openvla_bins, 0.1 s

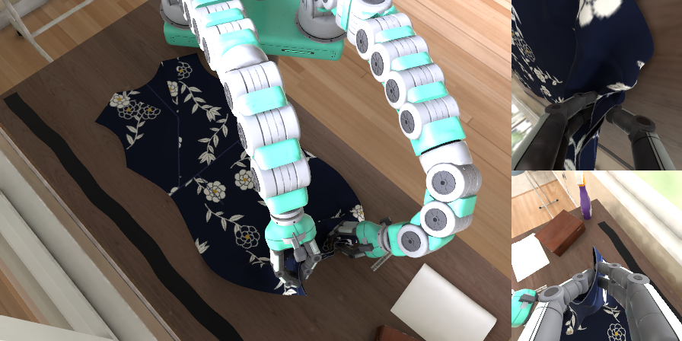R 82 206 837, 17 85 50, -96 26 -12, 0, tips 0 -10 146, 12 6 147, -12 5 146. L 204 180 1100, -64 15 76, 43 88 19, 0, tips 0 11 146, 12 -5 147, -12 -5 148. Camera 1878, 2 -42 -91

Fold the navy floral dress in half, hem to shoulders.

128 128 127 127 128 128 0 128 128 128 128 128 128 128 128 128 132 125 129 129 128 132 0 128 128 128 128 128 128 128 128 128
